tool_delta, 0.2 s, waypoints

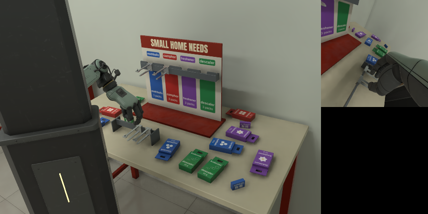R -179 648 1113, 5 100 7, 82 0 -58, 24, tips 20 35 148, 31 78 150, 8 78 149, -13 48 80. Base. Camera 1522, -4 47 88, 100 9 0

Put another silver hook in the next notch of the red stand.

R499501515500500500498t500501500i500499500m500500500r500500500 B500500500
